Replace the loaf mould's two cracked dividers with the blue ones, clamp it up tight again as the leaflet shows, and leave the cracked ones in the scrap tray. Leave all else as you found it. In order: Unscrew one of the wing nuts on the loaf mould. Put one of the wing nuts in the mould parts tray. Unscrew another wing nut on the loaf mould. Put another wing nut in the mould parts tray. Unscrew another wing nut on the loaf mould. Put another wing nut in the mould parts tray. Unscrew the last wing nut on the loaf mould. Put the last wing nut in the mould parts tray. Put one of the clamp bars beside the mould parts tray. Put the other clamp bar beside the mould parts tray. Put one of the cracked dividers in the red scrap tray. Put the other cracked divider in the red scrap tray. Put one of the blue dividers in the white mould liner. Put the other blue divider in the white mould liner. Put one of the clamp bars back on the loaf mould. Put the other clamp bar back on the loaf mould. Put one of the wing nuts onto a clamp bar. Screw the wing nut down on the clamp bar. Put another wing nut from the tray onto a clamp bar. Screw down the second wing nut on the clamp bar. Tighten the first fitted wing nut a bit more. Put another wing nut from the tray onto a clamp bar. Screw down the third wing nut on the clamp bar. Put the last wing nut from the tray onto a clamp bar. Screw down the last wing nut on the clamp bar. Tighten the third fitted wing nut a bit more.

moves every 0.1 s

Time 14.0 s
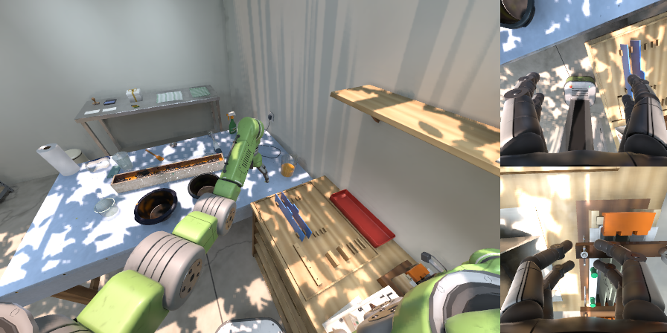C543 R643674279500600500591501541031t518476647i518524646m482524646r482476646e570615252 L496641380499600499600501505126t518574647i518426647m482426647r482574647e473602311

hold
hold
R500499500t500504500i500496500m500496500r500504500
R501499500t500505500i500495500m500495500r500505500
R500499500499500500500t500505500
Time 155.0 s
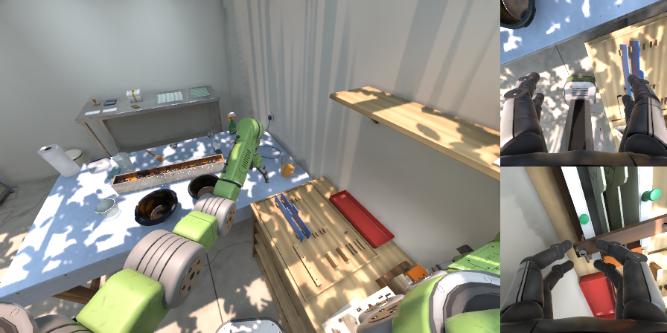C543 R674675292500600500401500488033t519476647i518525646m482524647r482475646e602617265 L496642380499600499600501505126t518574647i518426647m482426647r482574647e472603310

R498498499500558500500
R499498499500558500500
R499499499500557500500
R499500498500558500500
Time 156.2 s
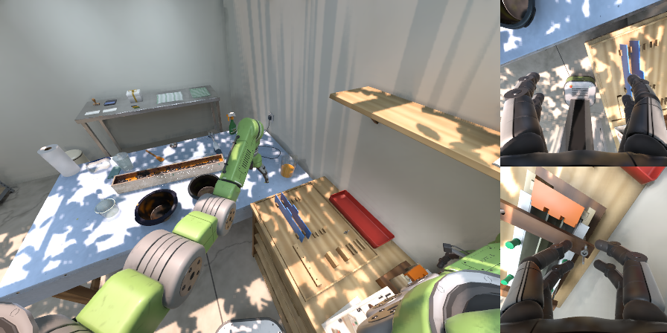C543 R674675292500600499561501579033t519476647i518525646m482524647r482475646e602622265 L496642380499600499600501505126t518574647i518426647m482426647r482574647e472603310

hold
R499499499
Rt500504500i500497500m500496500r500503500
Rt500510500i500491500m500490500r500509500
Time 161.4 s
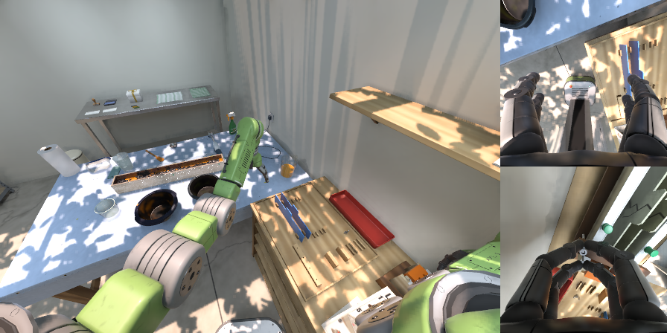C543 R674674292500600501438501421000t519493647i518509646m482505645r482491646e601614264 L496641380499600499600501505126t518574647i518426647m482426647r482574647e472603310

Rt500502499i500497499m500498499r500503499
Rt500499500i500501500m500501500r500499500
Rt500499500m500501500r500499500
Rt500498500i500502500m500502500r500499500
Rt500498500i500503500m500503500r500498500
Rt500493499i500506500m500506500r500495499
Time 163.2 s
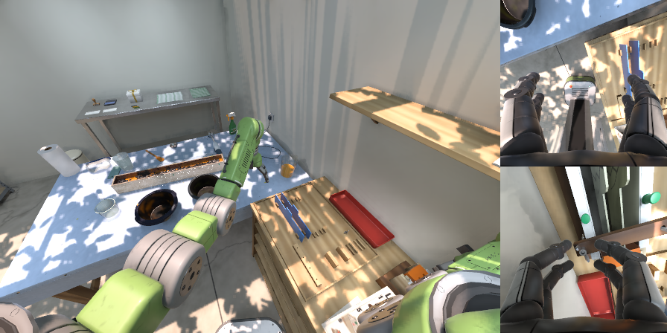C543 R674674292501600500400501494033t519475647i518524647m482524646r482475647e601616265 L496641380499600499600501505126t518574647i518426647m482426647r482574647e472603311

R499500499500557500500
R499499499500558500500
R499499499500558500500
R499499499500558500500
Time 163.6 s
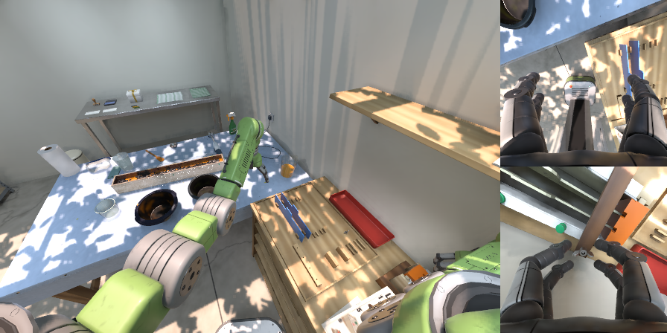C543 R674674292501600500429501570033t519475647i518524647m482524646r482475647e602618265 L496641380499600499600501505126t518574647i518426647m482426647r482574647e472603311

R498499499500557500500
R499499499500557500500
R499500499500557500500
R498499499500557500500
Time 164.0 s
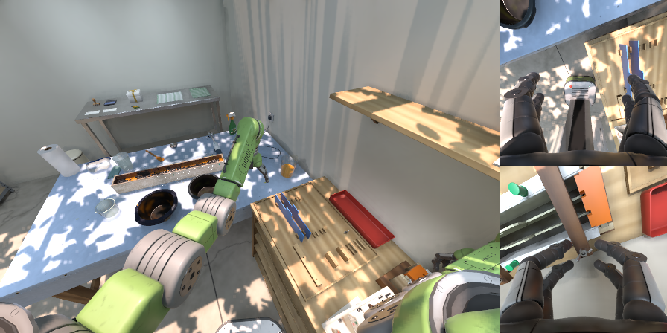C543 R674674292500600499503501600033t519475647i518524647m482524646r482475647e602620265 L496641380499600499600501505126t518574647i518426647m482426647r482574647e472603311

R498499498500553500500
R499499498500545499500
R499499499500527499500
hold
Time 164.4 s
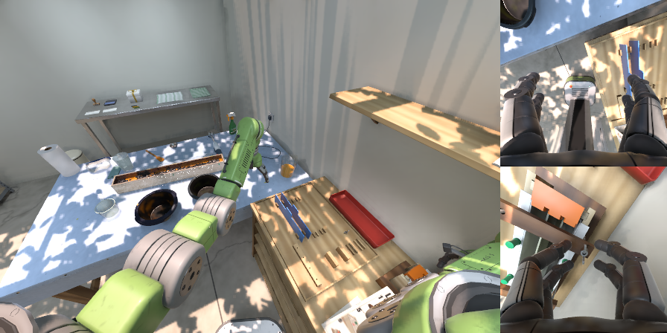C543 R674674292500600499561501579033t519475647i518524647m482524646r482475647e602622265 L496641380499600499600501505126t518574647i518426647m482426647r482574647e472603311

hold
hold
Rt499507500i500495500m500495500r500506500
Rt499512500i500489500m500489500r500512500
Rt500513500i500488500m500488500r500513500
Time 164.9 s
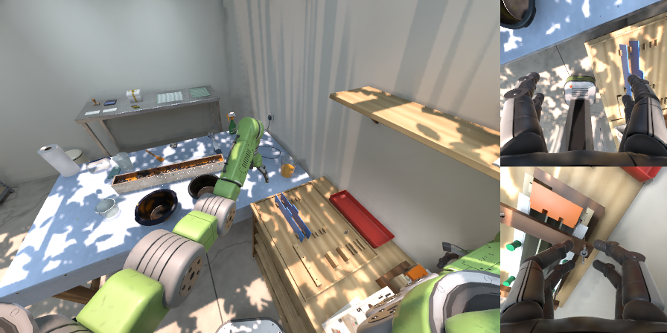C543 R674674292500600499562501579024t518481647i518521647m482521647r482480647e602622265 L496641380499600499600501505126t518574647i518426647m482426647r482574647e472603311

Rt500506500i500493500m500493500r500506500
Rt500504500i500495500m500495500r500505500
Rt500504498i500496498m500496498r500505498
R498498498500491500500t500508497i500491497m500491497r500510496
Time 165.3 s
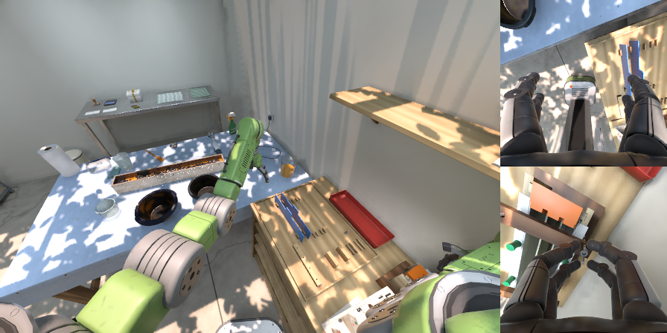C543 R674674292500600499562501579007t518489647i518512646m482512646r482488647e602622265 L496641380499600499600501505126t518574647i518426647m482426647r482574647e472603311

R499499498500474500500t500500499i500499500m500499500r500501500
R499499498500458500500t500498501
R499499499500448500500t500496502i500501501m500503502r500498501
R499499499500444500500
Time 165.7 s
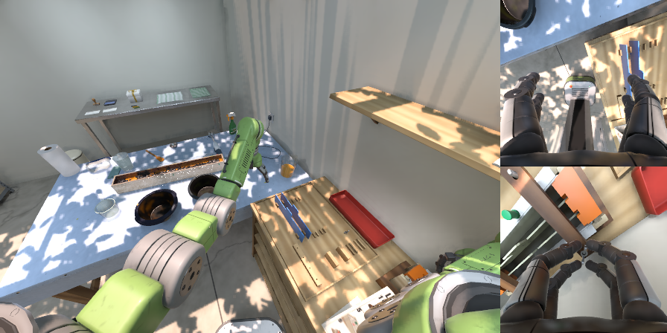C543 R674674292501600499513501599006t518490646i518512647m482510646r482488647e602621265 L496641380499600499600501505126t518574647i518426647m482426647r482574647e472603310

R499499499500442500500
R499499499500442500500i500498500
R498499499500442500500
R498499499500442500500r500503500
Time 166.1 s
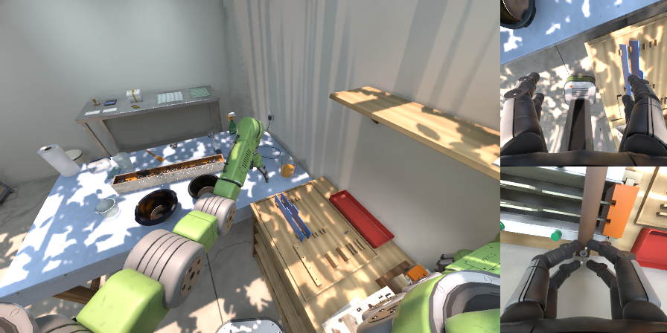C543 R674674292501600500435501576007t518489647i518512647m482511647r482487647e602619265 L496641380499600499600501505126t518574647i518426647m482426647r482574647e472602311

R499499499500443500500i500497500
R499499499500442500500i500497499r500504499
R498499499500442500500
R498499499500442500500r500505498e500490501
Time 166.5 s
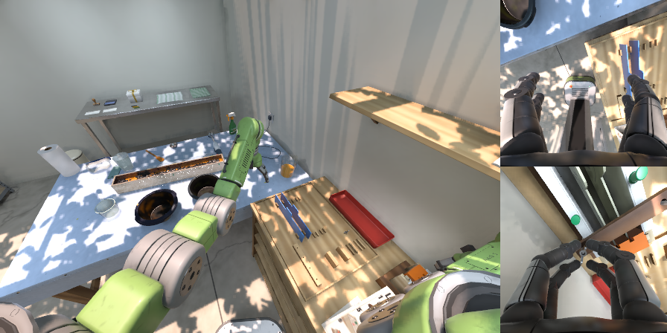C543 R674674292501600500400501504006t518489647i518511647m482511647r482487648e602617265 L496641380499600499600501505126t518574647i518426647m482426647r482574647e472603311

R498499499500442500500
R498499499500446500500i500498499r500505498
R498499499500450500500r500505498
R498499499500464500500i500498499r500505498
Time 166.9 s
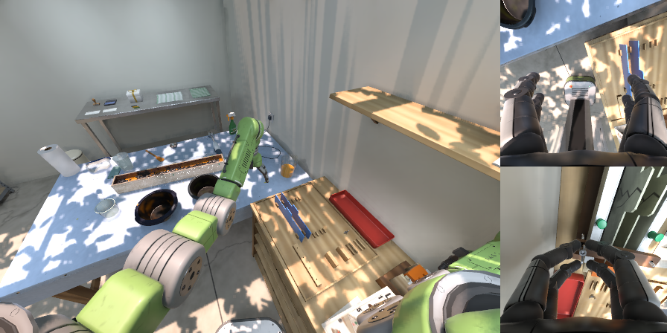C543 R674674293500600500427500432005t518489647i518510646m482511647r482490646e601614265 L496641380499600499600501505126t518574647i518426647m482426647r482574647e472603311

R499498499500482499500i500500499r500502500
Ri500501501r500499501
R499499498i500502501r500498501
hold
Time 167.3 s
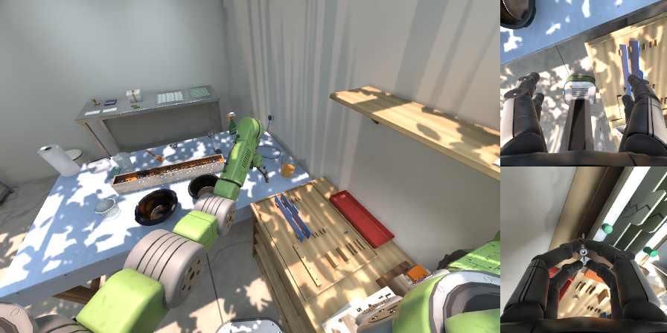C543 R674674293501600500439501421005t518489647i518510647m482511647r482491646e601614265 L496641380499600499600501505126t518574647i518426647m482426647r482574647e472603311

Rt500506500i500495500m500495500r500505500
Rr500505500
Rt500503500i500494500m500494500r500505500
Rt500503498i500496498m500497498r500504498
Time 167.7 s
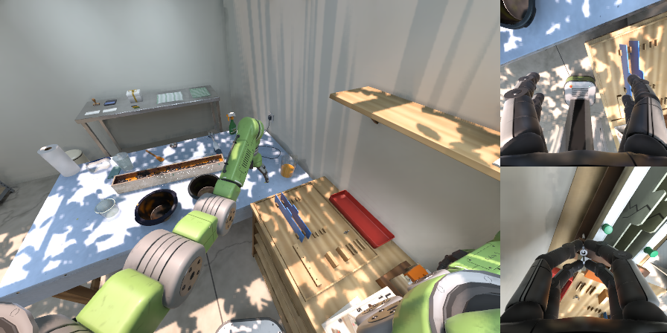C543 R674674293501600500438501421000t518492648i518508648m482508647r482492648e601614265 L496641380499600499600501505126t518574647i518426647m482426647r482574647e472603310

R498498498t500507496i500491495m500492495r500509495
Rt500511495i500487493m500488494r500513493
R499497499t500511495m500487494r500513493
Rm500488495
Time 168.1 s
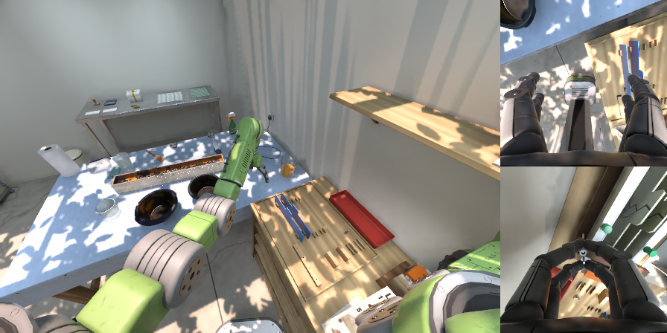C543 R674674293500600500438501421000t518493647i518507647m482507646r482494646e601614264 L496641380499600499600501505126t518574647i518426647m482426647r482574647e472603310

Rt500508496i500489495m500490496r500510496
Rt500507497i500491496m500492497r500508497
hold
hold
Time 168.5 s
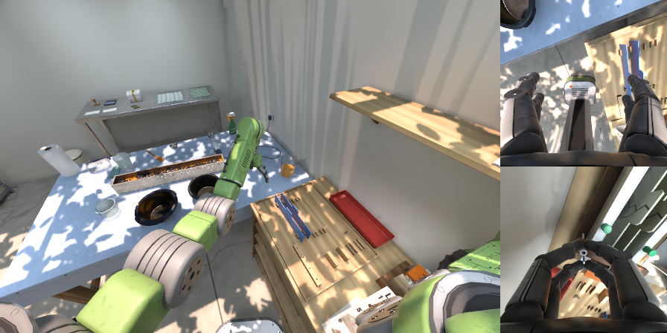C543 R674674293501600500438501421000t518493647i518508647m482507646r482493646e601614265 L496641380499600499600501505126t518574647i518426647m482426647r482574647e472603311

R499496498
R499494498
R499491499
R498489499
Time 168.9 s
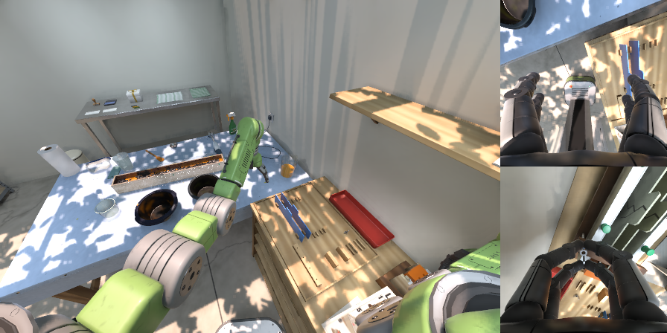C543 R674672293501600500438501421000t518493647i518508647m482507646r482493646e601613265 L496641380499600499600501505126t518574647i518426647m482426647r482574647e472603311

R498488499
R497489500
R492490505500497501500
R483494510500494501500
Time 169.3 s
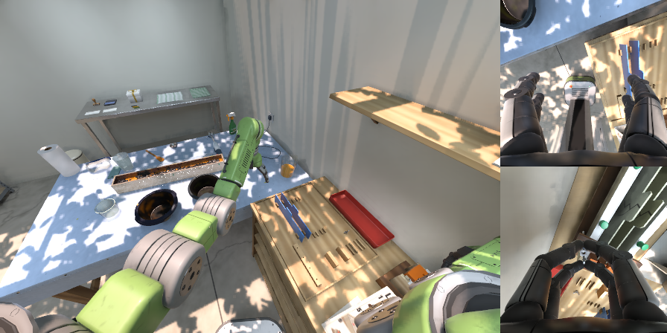C543 R673668294500600501439501420000t518493647i518508647m482507646r482493646e600612265 L496641380499600499600501505126t518574647i518426647m482426647r482574647e472603311

R473496517500491500500
R466497522500488500500i500489495r500509496
R463498524500484500500t500508496i500488494m500490495r500510495
R464500523500482500500t500509496i500487494m500489495r500512495
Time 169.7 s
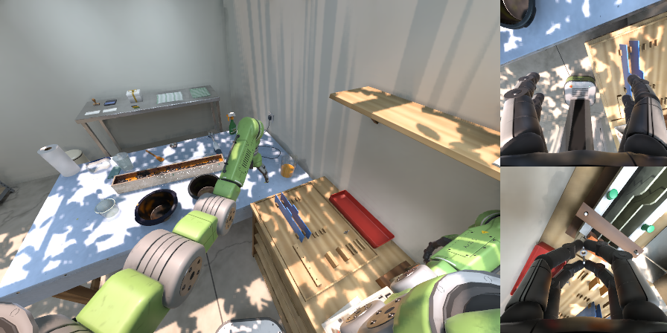C543 R660667302501600500454501411000t518493647i518507647m482507646r482494646e591615267 L496641380499600499600501505126t518574647i518426647m482426647r482574647e472602310

R464503522500482501500i500486493m500488494r500512494
R464505522500482501500m500489495
R465506522500482501500i500487494m500490495r500510495
R466507522500481500500t500508496i500489495m500492496r500509496
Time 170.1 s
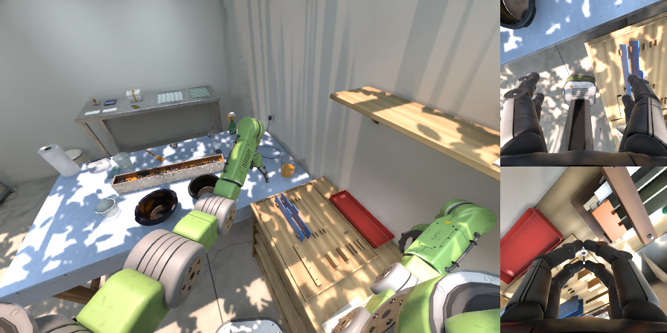C543 R646669312500600500479500402000t519493647i518507646m482507646r482494646e582618269 L496641380499600499600501505126t518574647i518426647m482426647r482574647e472602310

R467508522500481500500t500507497i500490496m500493497r500507497
R467508522501482501500
R468509521501483501500
R468511522500483500500
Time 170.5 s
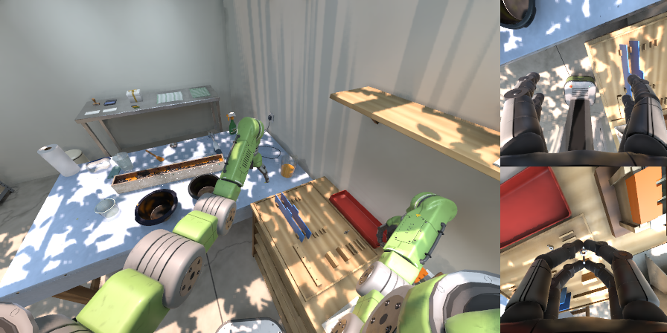C543 R633673322500600501505501400000t519493647i518508647m482507646r482494646e575620270 L497641380499600499600501505126t518574647i518426647m482426647r482574647e473602310

R466513525500485500500
R465516528500488501500
R465521529501490501500
R466524530501490500500i500489495m500492497r500508497
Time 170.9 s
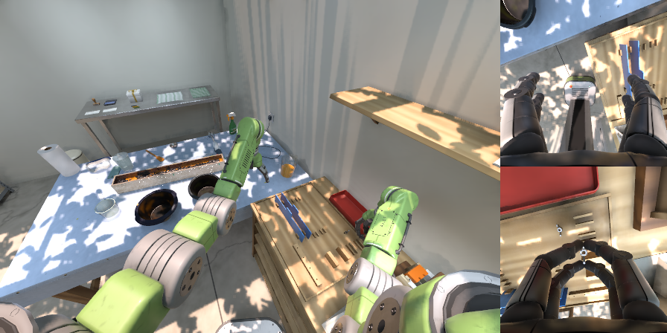C543 R618680333499600500524500403000t519493647i518508647m482507646r482494646e570623273 L497641380499600499600501505126t518574647i518426647m482426647r482574647e473602310

R470528527501490500500t500508496i500487494m500491496r500509496
R475531522501491500500t500509495i500486493m500489495r500511495
R484534513501493500500
R492535505501495500500
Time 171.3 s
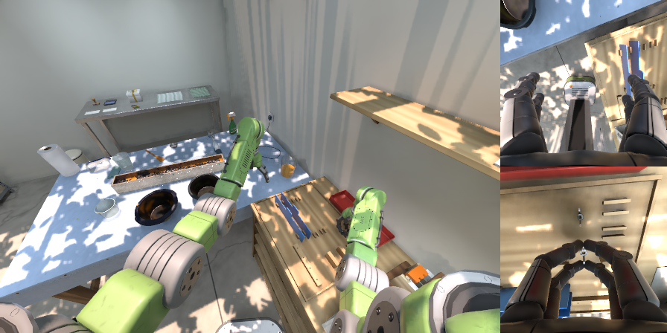C543 R608693343500600500537500407000t519493646i518507646m482507646r482494646e567627277 L497641380499600499600501505126t518574647i518426647m482426647r482574647e473603310

R498532499501497500500
R500525498
R500514498
hold
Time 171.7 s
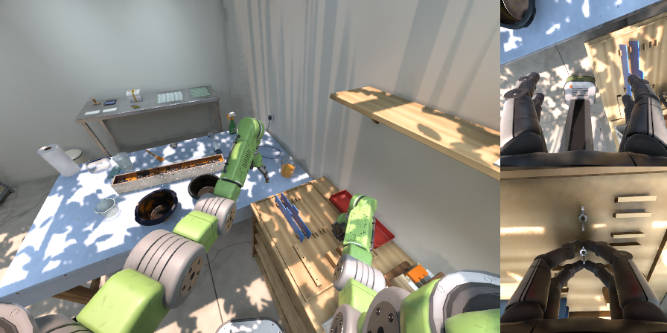C543 R608704343499600500539500408000t519493646i518507646m482507646r482494646e567630278 L497641380499600500600501505126t518574647i518426647m482426647r482574647e473603310

Rt499508497i500488494m500491497r500509496
R499499498t499507497i501490495m501494497r501507497
hold
Rt500507497
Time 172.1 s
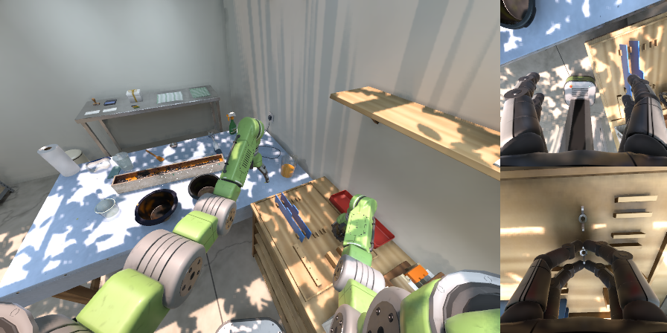C543 R608705343499600500539500408000t518492646i518507646m482507646r482494646e567631278 L497641380499600499600501505126t518574647i518426647m482426647r482574647e473603310

R500499499m501493497
hold
hold
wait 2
R499500499
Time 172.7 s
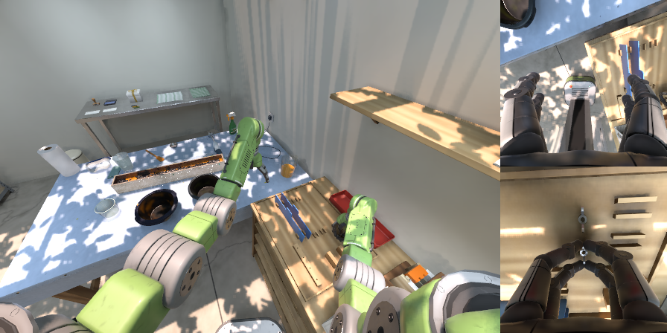C543 R608705343499600500539500408000t518492646i518507646m482508646r482494646e567631278 L497641380499600499600501505126t518574647i518426647m482426647r482574647e473603310

R499501499
R499502498
R499502498
R499502499
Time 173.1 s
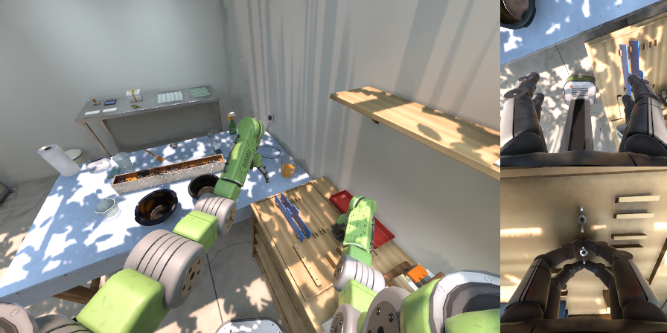C543 R608706343499600500539500408000t518492646i518507646m482508646r482494646e567631278 L497641380499600499600501505126t518574647i518426647m482426647r482574647e473603310

R499501499
R499501499
R499501498
R499501499
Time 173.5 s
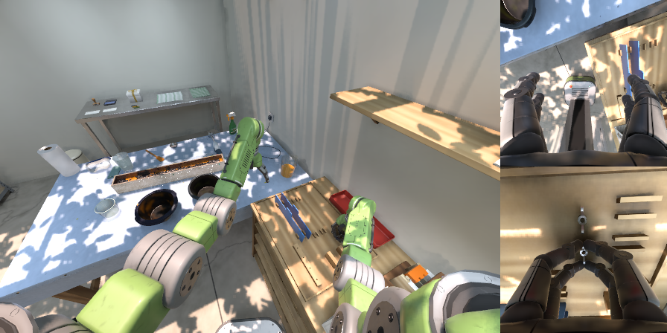C543 R608707343499600500539501408000t518492646i518507646m482508646r482494646e567631278 L497641380499600499600501505126t518574647i518426647m482426647r482574647e473603310

R499502498
R499499499
R499497498t500508497i501489495m501492497r501508497
hold
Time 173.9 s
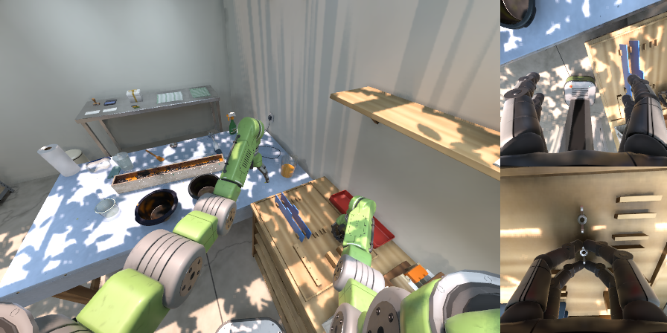C543 R608707343499600500539500408000t518493646i518507646m482507646r482494646e567631278 L497641380499600499600501505126t518574647i518426647m482426647r482574647e473602310

hold
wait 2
R499498499t500507497i501490496m501493498r501507497
Rt500503499i500496498m500497499r500503499
R499498499t500499500i500501500m500501500r500499500
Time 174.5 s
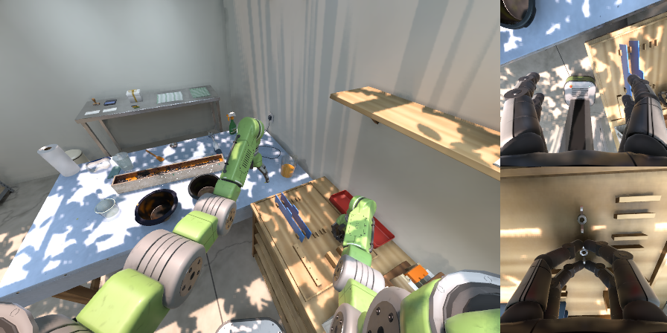C543 R608706343499600500539500408000t519493647i518507646m482508646r482494646e567631278 L497641380499600499600501505126t518574647i518426647m482426647r482574647e473603310

Rr500499500
Rt500498500i500501500m500502500r500498500
Rt500498500i500502500m500502500r500498500
Rt500495500i500504500m500505500r500495500
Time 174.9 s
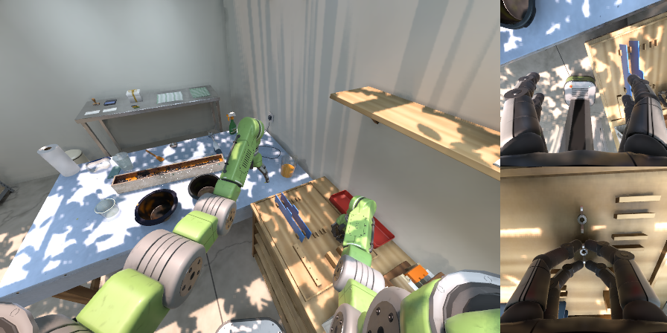C543 R608706343499600500539500408003t519490647i518510646m482510646r482492647e567631278 L497641380499600499600501505126t518574647i518426647m482426647r482574647e473603310

Rt500492500i500508500m500508500r500491500
Rr500491500
hold
hold
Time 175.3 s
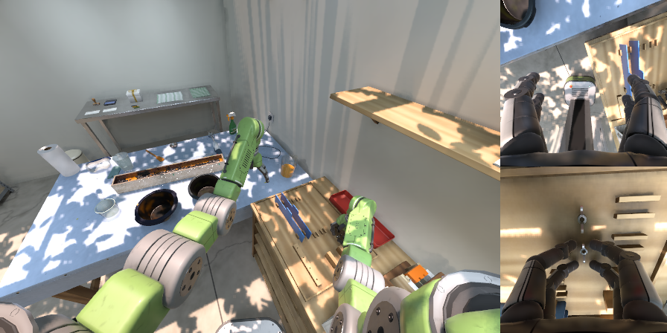C543 R608706343499600500539500408018t519483647i518517646m482517646r482483647e567631278 L497641380499600499600501505126t518574647i518426647m482426647r482574647e473603310

hold
Ri500501500
R499495499
R499489499
R499482499
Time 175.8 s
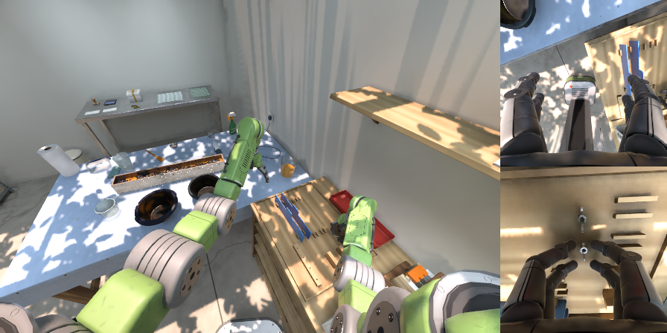C543 R608704343500600500539501408020t519482647i518518647m482518647r482482647e567631277 L497641380499600499600501505126t518574647i518426647m482426647r482574647e473602310

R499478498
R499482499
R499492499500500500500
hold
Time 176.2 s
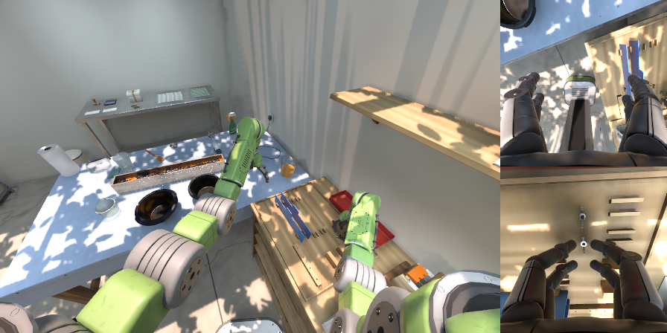C543 R608698343500600501539501408020t519482647i518518647m482518647r482482647e567629277 L497641380499600499600501505126t518574647i518426647m482426647r482574647e473603310

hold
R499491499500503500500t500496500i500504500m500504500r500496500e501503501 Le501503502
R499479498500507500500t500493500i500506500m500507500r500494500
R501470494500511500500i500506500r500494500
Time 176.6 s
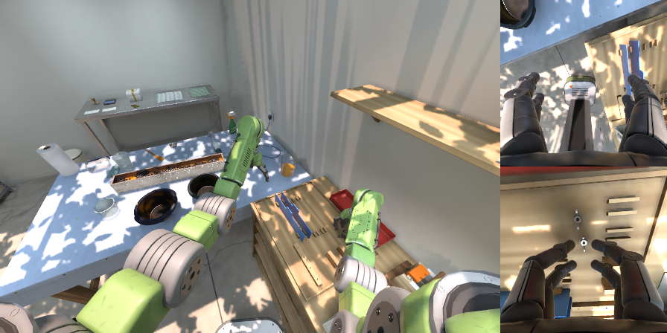C543 R608693343500600501535501406026t519479647i518521647m482521647r482479647e566628276 L497639380499600499600501505126t518574647i518426647m482426647r482574647e473602310

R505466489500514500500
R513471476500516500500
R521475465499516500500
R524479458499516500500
